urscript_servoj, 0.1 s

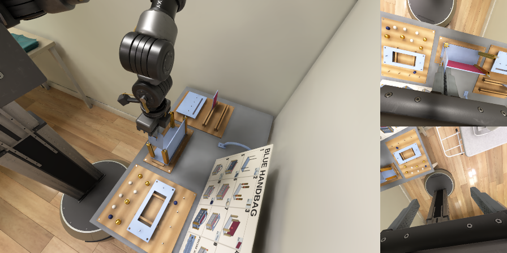R joints 136 27 -95 137 -68 40 -154, 336 -154 516, 0 0 -100, 0 -100 0, 110. L joints 101 39 -118 120 -68 5 -5, 418 268 251, -13 -2 -99, -12 99 -1, 2. Torso joints 859. Camera 676 56 735, -29 50 -82, 85 53 2
servoj([2.3792, 0.4698, -1.6550, 2.3850, -1.1923, 0.6912, -2.6903]) # right
rq_move(0) # right
servoj([1.7690, 0.6793, -2.0617, 2.0935, -1.1843, 0.0899, -0.0840]) # left
rq_move(249) # left
set_torso([0.859])

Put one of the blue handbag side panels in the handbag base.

servoj([2.3795, 0.4711, -1.6545, 2.3867, -1.1919, 0.6913, -2.6895]) # right
servoj([1.7476, 0.6743, -2.0666, 2.0978, -1.1768, 0.0516, -0.0759]) # left
rq_move(254) # left
